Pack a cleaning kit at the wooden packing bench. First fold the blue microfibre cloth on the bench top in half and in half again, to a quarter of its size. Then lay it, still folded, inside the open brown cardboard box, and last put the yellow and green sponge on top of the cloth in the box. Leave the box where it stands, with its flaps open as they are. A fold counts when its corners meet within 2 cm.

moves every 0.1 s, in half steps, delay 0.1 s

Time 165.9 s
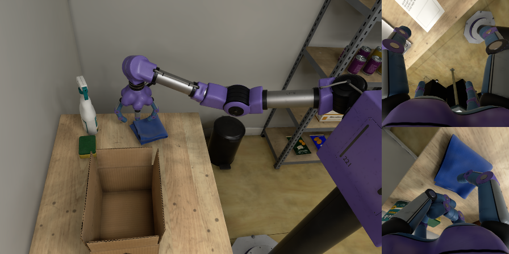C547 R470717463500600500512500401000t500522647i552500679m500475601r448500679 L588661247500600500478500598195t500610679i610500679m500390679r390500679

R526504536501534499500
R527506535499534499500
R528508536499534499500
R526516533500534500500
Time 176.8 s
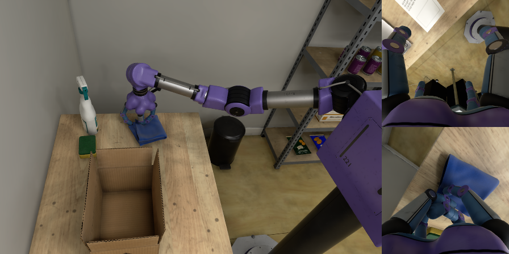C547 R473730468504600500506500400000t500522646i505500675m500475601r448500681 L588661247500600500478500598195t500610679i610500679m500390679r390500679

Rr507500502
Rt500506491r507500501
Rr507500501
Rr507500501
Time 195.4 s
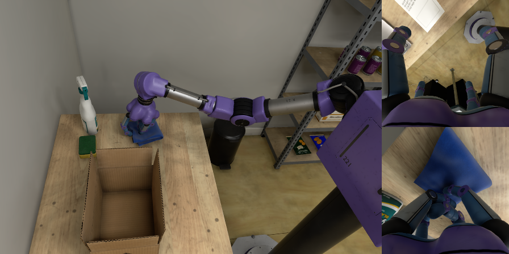C547 R472729453485599494540501408000t500523645i505500675m500476601r460500679 L588661247500600500478500598195t500610679i610500679m500390679r390500679

Rt500505492
Rt500505493
Rt500505494r508500501
Rt500505495r507500501
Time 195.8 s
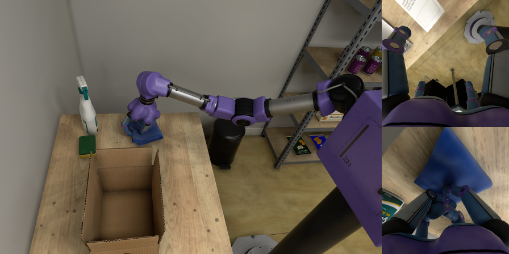C547 R472729453485599493540500408000t500523645i505500675m500475601r461500679 L588661247500600500478500598195t500610679i610500679m500390679r390500679

Rr507500501
Rr507500500
Rr507500501
Rt500506491r507500500
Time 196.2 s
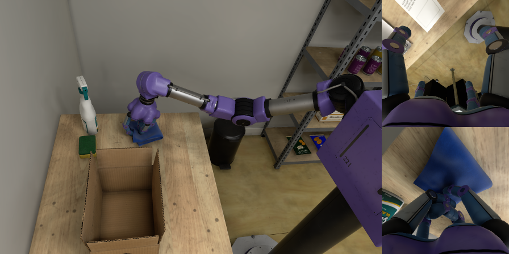C547 R472729453485599493540500408000t500523646i505500675m500476601r470500680 L588661247500600500478500598195t500610679i610500679m500390679r390500679

Rr507500500
Rr507500500
Rr507500500
Rt500505494r507500500
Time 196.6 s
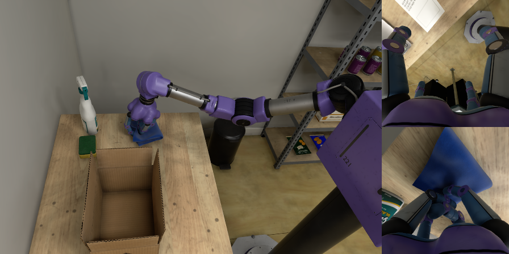C547 R472729453485599493540500408000t500523645i505500675m500475601r477500681 L588661247500600500478500598195t500610679i610500679m500390679r390500679

Rt500505493r507500499
Rt500505491r509500498
Rt500505492r510500497
Rt500505491r511500496
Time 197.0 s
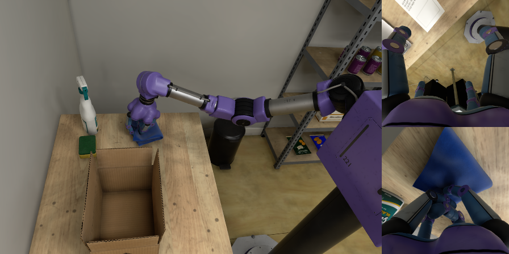C547 R471729453485599493540500408000t500523643i506500676m500476601r481501682 L588661247500600500478500598195t500610679i610500679m500390679r390500679

R500500500r512499495
Rt500505493
R500500500
Rt500505495m500500508
R500494500t500505495
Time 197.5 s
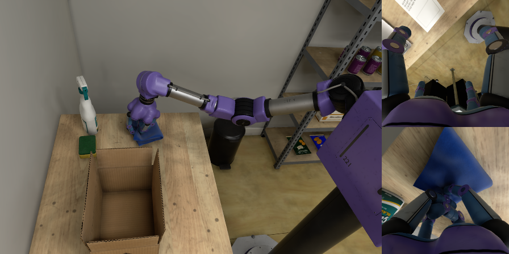C547 R471729453485599493540500408000t500523644i507499676m500475601r483501682 L587661247500600500478500598195t500610679i610500679m500390679r390500679

R500486500t500505494
R501472501t500505491
R503462503t500505492
R508454506t500505491
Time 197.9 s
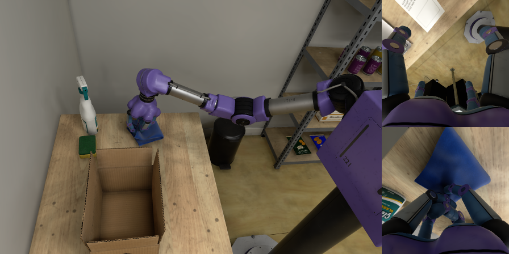C547 R472724453484599493540500408000t500523643i508499677m500476601r484501681 L587661247500600500478500598195t500610679i610500679m500390679r390500679

R514452506
R513464505t500505493
R504484502t500505494
hold
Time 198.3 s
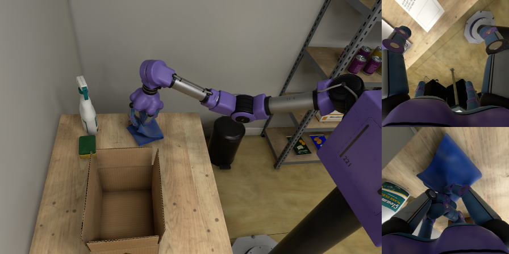C547 R474717454484599493540500408000t500523643i509499677m500475601r485501681 L588661247500600500478500598195t500610679i610500679m500390679r390500679

Rt500505495
Rt500505494
Rt500505491
Rt500505491
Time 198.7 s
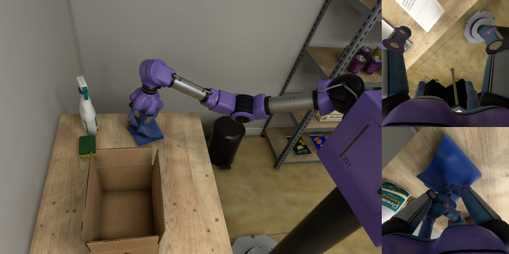C547 R474717454485599493540500408000t500523643i509499677m500476601r485501681 L587661247500600500478500598195t500610679i610500679m500390679r390500679

hold
hold
hold
Rt500505494
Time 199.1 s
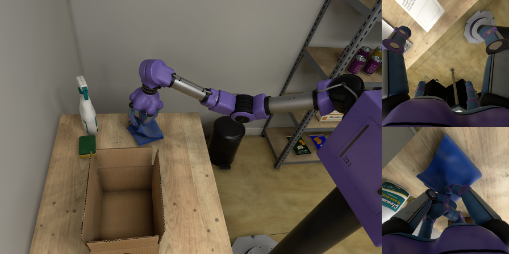C547 R474717454485599493540500408000t500523643i509499677m500475600r485501681 L587661247500600500478500598195t500610679i610500679m500390679r390500679

hold
R510480505498498504500t500505495
R519456509497496508500
R526440514497496508500t500505491
R526440514496498507500t500505491
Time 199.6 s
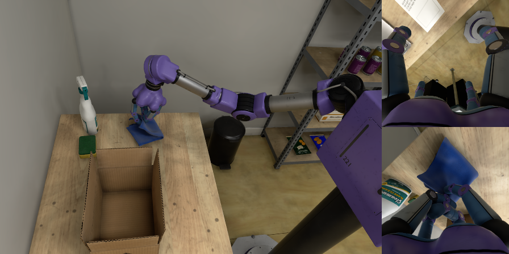C547 R477709456480598492542501409000t500523643i509499677m500476601r485501681 L588661247500600500478500598195t500610679i610500679m500390679r390500679

R518438511496500507500
R511436509496500507500t500505493
R500432500494500508500
R492436497496500507500t500505494
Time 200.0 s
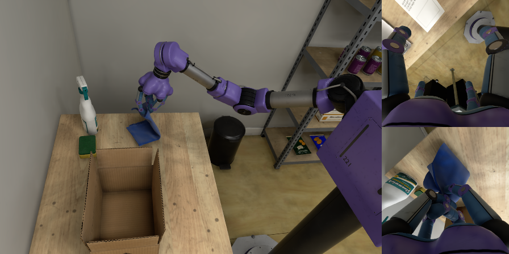C547 R479695457474596489542500409000t500523642i509499677m500475601r485501681 L587661247500600500478500598195t500610679i610500679m500390679r390500679

R492456497497500506500t500505494
R496482498t500505495
hold
R500500500t500505491
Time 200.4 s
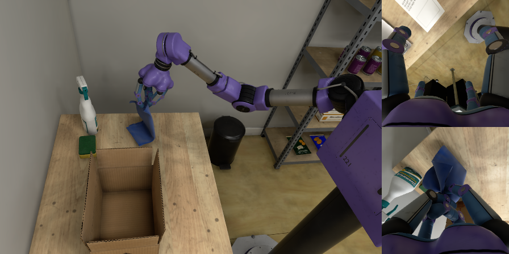C547 R478690456472595487541500409000t500523644i509499677m500476601r485501681 L587661247500600500478500598195t500610679i610500679m500390679r390500679

Rt500505491
hold
Rt500505493
hold
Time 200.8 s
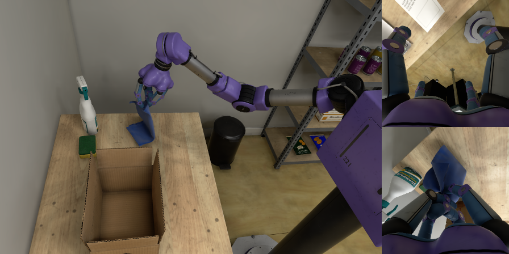C547 R478690456472595487542500409000t500523642i509499677m500475601r485501681 L587661247500600500478500598195t500610679i610500679m500390679r390500679

Rt500505494
Rt500505494
Rt500505495
hold
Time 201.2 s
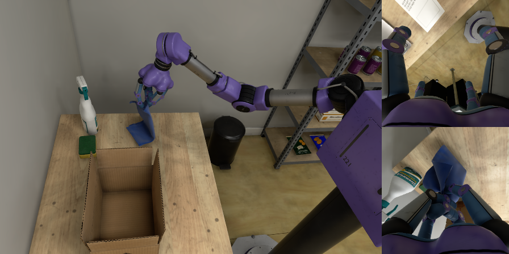C547 R478690456472595487542500409000t500523644i509499677m500476601r485501681 L587661247500600500478500598195t500610679i610500679m500390679r390500679

Rt500505491
Rt500505491
hold
hold
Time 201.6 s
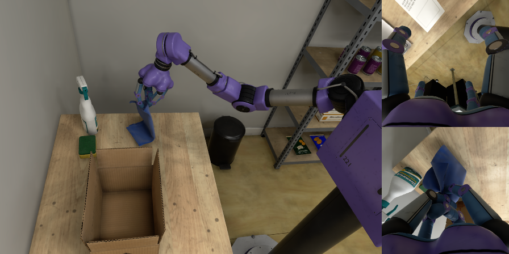C547 R478690456472595487542500409000t500523642i509499677m500475601r485501681 L587661247500600500478500598195t500610679i610500679m500390679r390500679

hold
Rt500505494
hold
R500498500t500505495
